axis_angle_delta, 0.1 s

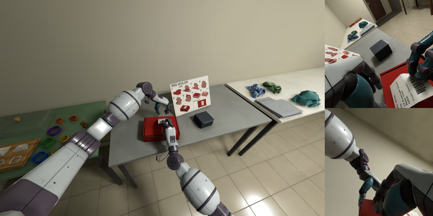R 647 -14 929, 94 28 -21, 26 -16 95, 0, tips 21 51 152, 30 66 154, 6 68 154. L 763 -3 923, -1 -1 -100, -23 97 0, 35, tips 21 -30 153, 30 -86 155, 6 -86 154. Base. Head 0 42. Camera 155 0 1519, 74 0 -67, 0 -100 0

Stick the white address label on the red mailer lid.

right position: 0.0 0.0 -0.6; rotation: -0.02 0.87 0.49 0.1; gripper: 0.0; thumb: 0.1 0.5 -0.2; index: 0.0 -0.4 -0.1; middle: 0.0 -0.1 0.0
left position: -0.2 0.0 0.0; gripper: 3.6; thumb: 0.0 0.0 0.0; index: 0.0 0.0 0.0; middle: 0.0 0.1 0.0
base: 0.0 0.0 0.0
